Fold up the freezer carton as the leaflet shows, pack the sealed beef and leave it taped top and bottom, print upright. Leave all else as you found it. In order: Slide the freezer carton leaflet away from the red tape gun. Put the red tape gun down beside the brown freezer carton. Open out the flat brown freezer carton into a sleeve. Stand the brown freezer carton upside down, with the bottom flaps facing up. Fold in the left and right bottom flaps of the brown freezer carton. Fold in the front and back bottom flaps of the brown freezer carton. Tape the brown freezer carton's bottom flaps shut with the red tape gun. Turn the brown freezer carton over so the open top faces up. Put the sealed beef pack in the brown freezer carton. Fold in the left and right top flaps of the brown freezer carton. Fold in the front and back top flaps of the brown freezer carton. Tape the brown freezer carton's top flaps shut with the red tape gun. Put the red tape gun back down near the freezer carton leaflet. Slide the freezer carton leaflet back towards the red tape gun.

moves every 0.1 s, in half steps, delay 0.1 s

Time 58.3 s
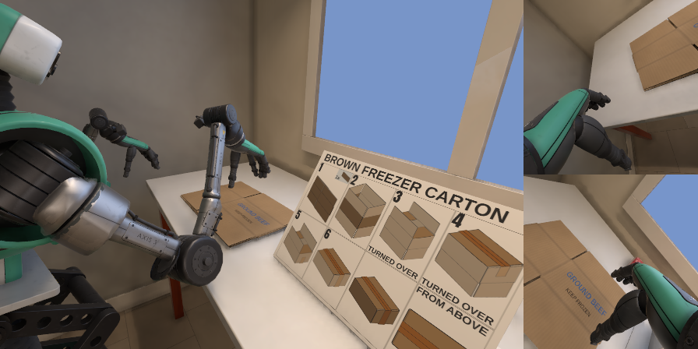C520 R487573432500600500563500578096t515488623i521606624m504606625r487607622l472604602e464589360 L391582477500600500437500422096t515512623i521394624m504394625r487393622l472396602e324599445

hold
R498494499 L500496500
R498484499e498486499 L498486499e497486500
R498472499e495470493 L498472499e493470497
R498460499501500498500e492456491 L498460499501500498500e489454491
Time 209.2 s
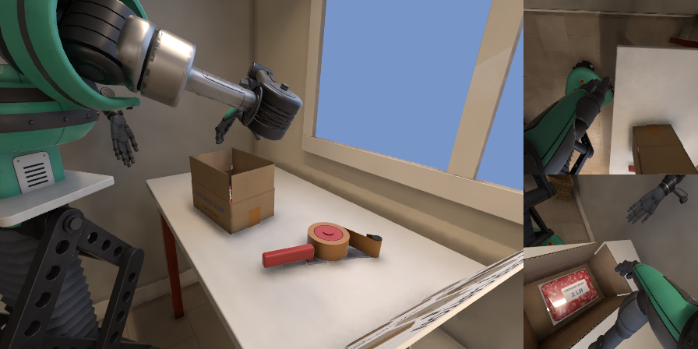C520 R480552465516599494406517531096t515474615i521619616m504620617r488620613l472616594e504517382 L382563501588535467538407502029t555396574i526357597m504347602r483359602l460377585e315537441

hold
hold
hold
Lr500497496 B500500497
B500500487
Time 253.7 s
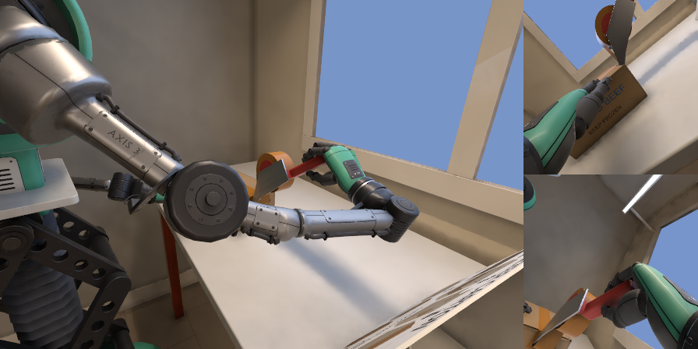C520 R526550395454533583483406529017t514529624i521561625m504562626r488554620l472559609e480540324 L450600426545587520421549463030t555396574i527356597m504346602r482355597l460376584e325558414

R461516525487498490500 Li501505505m501507507
R461486536484498487500t508535485r500498499
R461464542483500484500 Li501506506
R460460542484500487500 Li501506506m501506506
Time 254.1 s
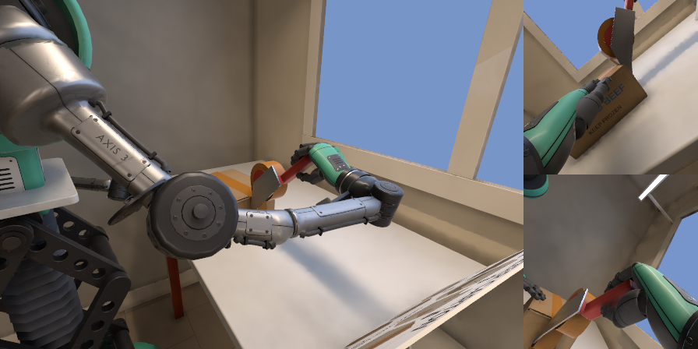C520 R519551400459551576472414542017t514529624i521561625m504561626r487554620l472559609e477542316 L451600426545587520421549463030t555396574i527356597m504346602r482355597l460376585e325558414

R473470528491500492500 Lr501506506l500501500
R486488513 Ll500501500
R495498507 Ll500501500
hold
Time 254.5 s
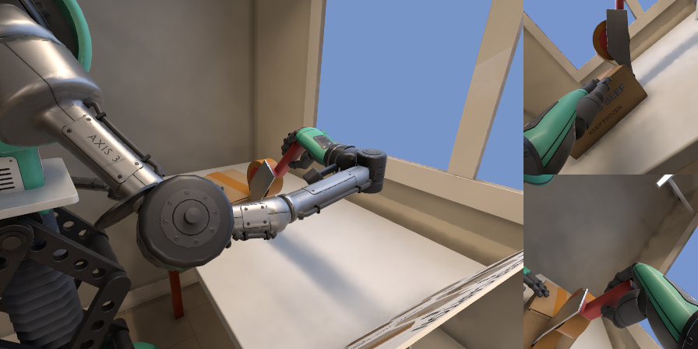C520 R516547403463558572467419548017t514529624i521561625m504561626r487554620l472559609e476541313 L451600426545587520421549463029t555396574i527357597m505347602r483355597l460377586e325558414

R498498504 Ll499500499
R515486485496500498500 Ll499500498
R535468463485498489500t509536485i500484493r501499500 Ll499499497
R543440455482498486500 Lr500506506l499499496
R535424465482500486500t505533486i499481492m500488494r500499500e534450477 Ll499498495
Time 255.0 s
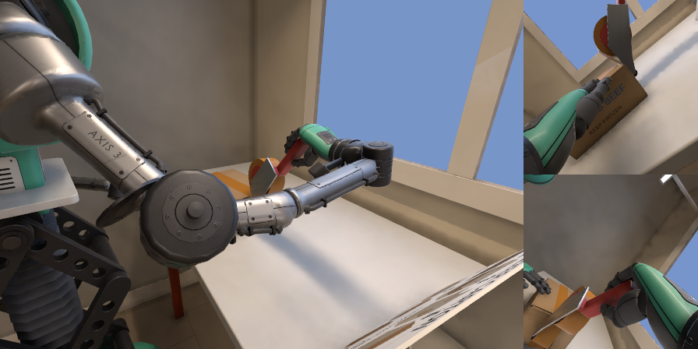C520 R520544398466566567462425554016t518531624i522563625m504562626r488553620l472559609e481535311 L450600426545587520421549463029t555396574i527357597m505347602r483355597l460377585e325558414

R519438482e522464483 Lm500506506l499498495
Lr500506507l500500501
R500496500501500503500t502532487i499479492r500501500 Li500506506l500500501
Lm500506507l501501503
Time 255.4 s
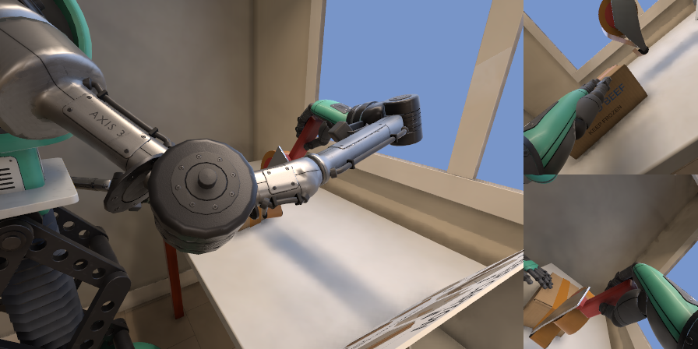C520 R524534395470572563458431559016t519532624i521563625m504562626r487552620l472559609e484531308 L450600426545587520421549463030t555396574i527356596m505347601r482355597l459375582e325558414

R504496502 L496516500l501502503
R531484509493516495500t502532487i500479491r500499500 L495482507
R565466521481534488500 L492442514496498509500i500506507
R584452527476546481500 L480422542497492507500
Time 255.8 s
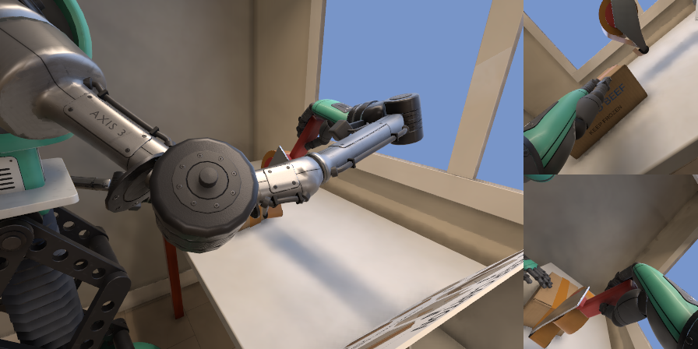C520 R528533396476575561461435565016t518531624i522563625m504562626r487553620l472559609e485528308 L450597426543588519420547463026t555396574i527361601m505350606r483359602l460377585e324557417

R588450529474548480500 L464428569497486503500i500497497m500497497r500497497e473482549
R586452528474548480500t501533486i497480492r500501501 L454442587497484501500i500495495m500495494r500495494
R587456526474550478500 L453448591500484500500i500495495r500495494
R590464519474550478500 L454450593502484501500m500497497
